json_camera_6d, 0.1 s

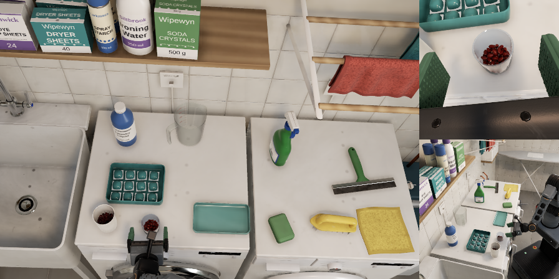R -192 298 1323, -6 -58 81, 100 0 7, 94. Camera 1424, 6 -51 -86
{"arm": {"position": [-0.192, 0.298, 1.323], "rotation": [0.035, -0.811, -0.584, 0.998, -0.004, 0.066], "gripper": 0.094}}

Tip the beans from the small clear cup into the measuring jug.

{"arm": {"position": [-0.192, 0.299, 1.326], "rotation": [0.035, -0.811, -0.584, 0.998, -0.005, 0.066], "gripper": 0.094}}
